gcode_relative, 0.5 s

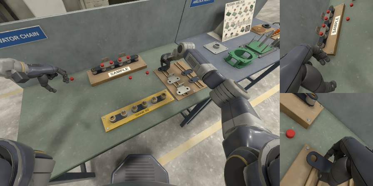R 723 -174 892, 0 -1 -100, 89 45 0, 19, tips 15 23 124, 15 69 125, 6 44 64, -10 41 58, -21 40 52. L 433 369 1042, 0 0 -100, -90 43 0, 49, tips 15 -15 124, 24 -79 126, 6 -79 126, -10 -40 66, -21 -39 60. Base. Head 0 54. Camera 107 1 1436, 58 0 -81, 0 -100 0

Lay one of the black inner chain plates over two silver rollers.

T1 G91 G1 X-49.7 Y39.1 Z49.8 A0.0 B0.0 C0.0 S4.5
T1 M100 (index) -0.1 1.0 0.0
T1 M100 (middle) 0.0 1.0 -1.4
T1 M100 (ring) -0.9 1.4 -1.0
T1 M100 (little) -0.5 1.2 -1.2
T2 G91 G1 X0.0 Y0.0 Z0.0 A0.0 B0.0 C0.0 S49.3
